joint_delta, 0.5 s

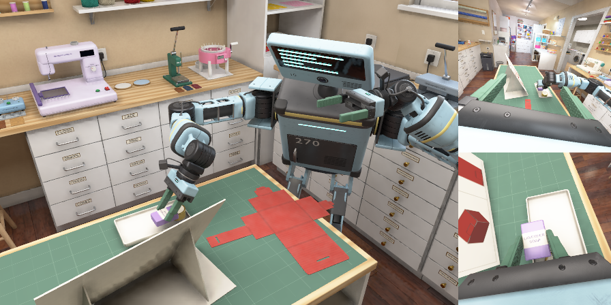R joints 125 51 -89 93 -126 85 80, 661 -385 68, 50 -37 -78, -60 -80 -1, 47. L joints 123 43 -47 130 66 -54 -140, 457 44 384, 59 -80 -8, -80 -59 -8, 110. Torso joints 331. Base. Camera 1406 101 798, -80 -30 -51, -35 94 -1

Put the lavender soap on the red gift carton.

R500530499669516449439494 L498501500501499501501500 T501 B500500500
